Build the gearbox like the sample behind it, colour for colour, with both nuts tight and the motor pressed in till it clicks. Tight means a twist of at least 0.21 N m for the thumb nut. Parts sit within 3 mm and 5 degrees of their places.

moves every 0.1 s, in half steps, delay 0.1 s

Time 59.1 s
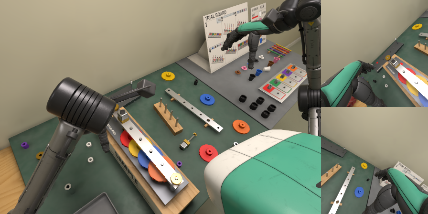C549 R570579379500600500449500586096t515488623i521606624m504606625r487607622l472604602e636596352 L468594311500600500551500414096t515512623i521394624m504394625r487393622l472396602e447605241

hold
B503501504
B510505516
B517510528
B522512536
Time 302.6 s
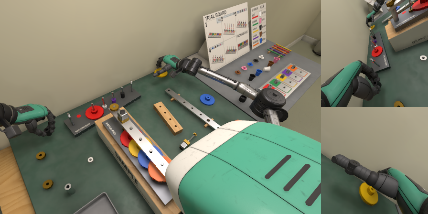C549 R514650446471589535442455568041t623519541i524575625m506575625r490540566l479539560e614621366 L412638336500600500452500412009t515467624i524445626m506443625r490457556l478459551e437617250

R500516500
R500512500
R500508500
R502504501
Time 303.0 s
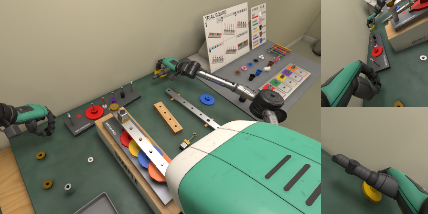C549 R514654446471589535442454568041t623519541i524575625m506575625r490540566l479539560e613623366 L412638336500600500452500412009t515467624i524445626m506443625r490457556l478459551e437617250

hold
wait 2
R501502498
R503502497
R502502494
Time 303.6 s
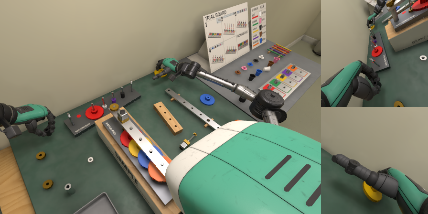C549 R514654446470589535442454568042t623519541i524575625m507576626r490540566l479539560e614623366 L412638336500600500452500412009t515467624i524445626m506443625r490457556l478459551e437617250

R505502491
R509502489
R510500488
R510500485
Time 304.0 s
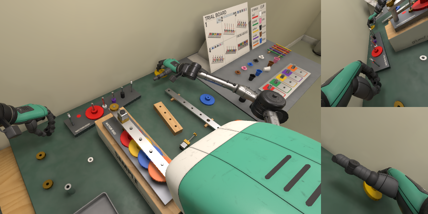C549 R515654444470589535442454568042t623519541i524575625m507577626r490540566l479539560e616623366 L412638336500600500452500412009t515467624i524445626m506443625r490457556l478459551e437617250

R510500485
R512500486
R513500485
R513500485
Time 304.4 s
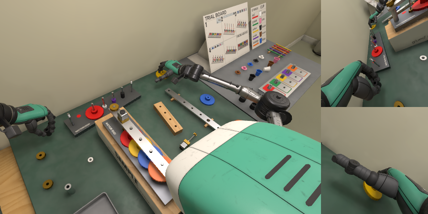C549 R517654442471589535442454568042t623519541i524575625m507577626r490540566l479539560e619623365 L412638336500600500452500412009t515467624i524445626m506443625r490457556l478459551e437617250

R510500485
R510502488
R510502488
R509502489
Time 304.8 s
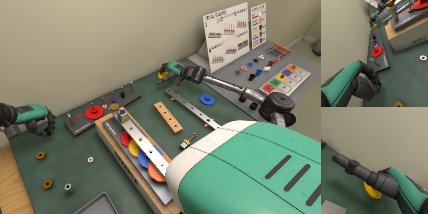C549 R520654438470589535442454568042t623519541i524575625m507577626r490540566l479539560e623623363 L412638336500600500452500412009t515467624i524445626m506443625r490457556l478459551e437617250

R508500491
hold
R503502497
hold
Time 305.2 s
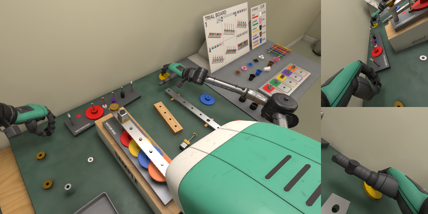C549 R521654437470589535442454568042t623519541i524575625m507577626r490540566l479539560e624623362 L412638336500600500452500412009t515467624i524445626m506443625r490457556l478459551e437617250

hold
hold
R499498502
R497494503
R496486505498498499500
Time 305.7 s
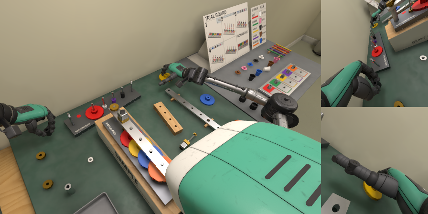C549 R521654436471589535442454568042t623519541i524575625m507576626r490540566l479539560e624623362 L412638336500600500452500412009t515467624i524445626m506443625r490457556l478459551e437617250

R496480505497498497500
R497480503494498495500
R497482503491496492500
R499484504489496488500
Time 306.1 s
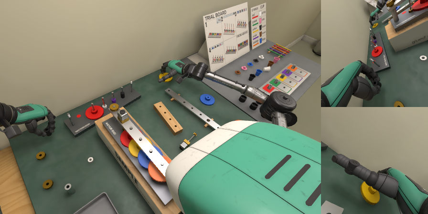C549 R520650437473592530439460569041t623519541i524575625m506575626r490540566l479539560e622621364 L412638336500600500452500412009t515467624i524445626m506443625r490457556l478459551e437617250

R497484503489496488500
R497482503489496488500
R497480503487494487500
R497482503486494488500e471480510
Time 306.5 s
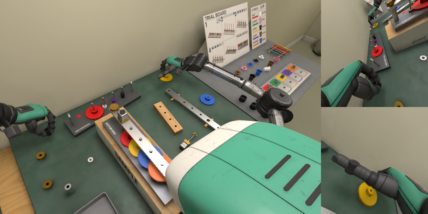C549 R520647438481596521433472569041t623519541i524575625m506575626r490540566l479539560e616619366 L412638336500600500452500412009t515467624i524445626m506443625r490457556l478459551e437617250

R496482505488496490500
R496484505489496488500
R496484502491496490500
R499486502492496491500
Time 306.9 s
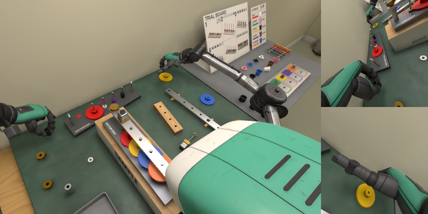C549 R520644438488599512430483569041t623519541i524575625m506575626r490540566l479539560e611616367 L412638336500600500452500412009t515467624i524445626m506443625r490457556l478459551e437617250

R499488502492496494500
R499492502495498496500
R500496500
R503498500498500499500
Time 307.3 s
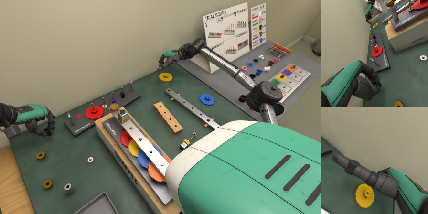C549 R519642438492599508427489568041t623519541i524575625m506575626r490540566l479539560e606614368 L412638336500600500452500412009t515467624i524445626m506443625r490457556l478459551e437617250

hold
R500498500
hold
Rt496492516
Rt480480545 Lt500489496i498507497m500504498
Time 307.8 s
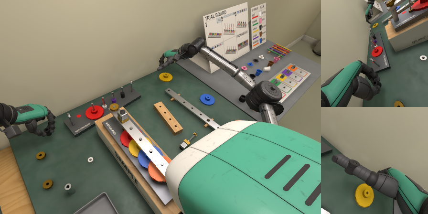C549 R519642439492599507427490568041t623519541i524575625m506575626r490540566l479539560e606614368 L412638336500600500452500412009t515467624i524445626m506443625r490457556l478459551e437617250

Rt454476564
R500500500500498497500t426483563
R500500500498496496500t410498542
R498500499495496496500
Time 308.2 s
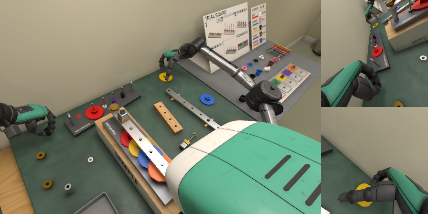C549 R519642439494600506426491567067t551493620i524575625m506575626r490540566l478539560e605614368 L412638336500600500452500412009t514467624i524445625m507442625r490457556l478459551e437617250

R500498500495498496500t464508505
R500498500495498496500t490510500l501500500 Lt502489497i498506498
R500500500497496495500t498510500
R500502500498496496500t500510500
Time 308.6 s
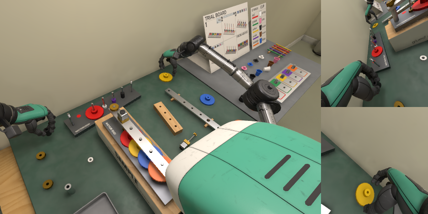C549 R519642438496600503425495566057t515504625i524575625m506575626r490540566l479539560e603613369 L412638336500600500452500412009t514467624i524445626m507442625r490457556l478459551e437617250

R500502500497496497500t500511500
R500502500495496496500t500505500
R500504500t500507499i499495499m500495498r500500499l500500499
R498508499t500501500i499500500m500500499r499500500l501500500
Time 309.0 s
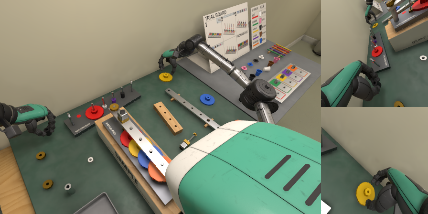C549 R519643439499600500423499563046t515514625i524575625m506575625r490540566l479539560e600613369 L412638336500600500452500412009t514467624i524444626m507442625r490457556l478459551e437617250

R500510500498500499500t500504500i500499500m500499500r499500500l501500500
R502508501i500503501m500503501r500500501l500500501
R502506501
R500502500i500501500
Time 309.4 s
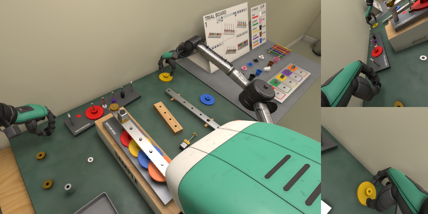C549 R519645439500600499423500563042t515518625i524574625m506575625r490540566l479539560e600613369 L412638336500600500452500412009t514467624i524444626m507442625r490457556l478459551e437617250

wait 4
R501500498
R501502498
R501506498
R500510500
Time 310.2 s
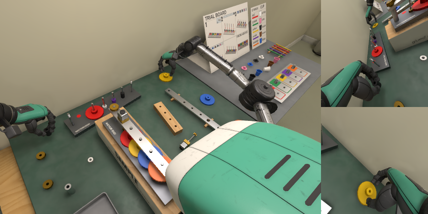C549 R519646439500600500423500563042t516518625i524575625m506575625r490540567l478539560e600614369 L412638336500600500452500412009t514467624i524444626m507442625r490457556l478459551e437617250

R500512500
R500512500
R500512500
R500512500
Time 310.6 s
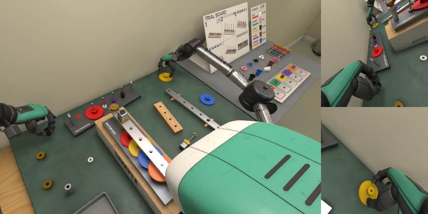C549 R519649439500600500423500563042t516518625i524575625m506575625r490540567l478539560e600615369 L412638336500600500452500412009t514467624i524444626m507442625r490457556l478459551e437617250

R500512500 Lt503490497m499505498
R500510500
R501506498
R501506498
